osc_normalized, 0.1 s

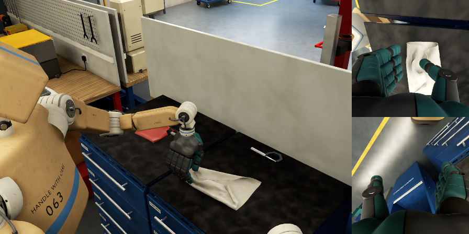R 660 -242 178, 0 0 -100, 0 100 0, 156, tips 0 -96 181, 43 93 184, 14 93 184, -14 93 184, -43 93 184. L 425 448 61, -2 -8 -100, 65 76 -8, 50, tips 0 40 180, 43 -36 184, 14 -36 184, -14 -36 184, -43 -36 184. Camera 521 -673 1001, -10 85 -52, 99 7 -7

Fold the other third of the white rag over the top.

[0.000, 0.000, 0.000, 0.000, 0.000, 0.000, -1.00, 0.000, 0.000, 0.000, 0.000, 0.000, 0.000, 0.000, 0.000, 0.000, 0.000, 0.000, 0.000, 0.000, 0.000, 0.000, -0.033, -0.031, 0.004, -0.023, 0.012, -0.008, 0.35, 0.000, 0.000, 0.000, 0.000, 0.000, 0.000, 0.000, 0.000, 0.000, 0.000, 0.000, 0.000, 0.000, 0.000, 0.000]
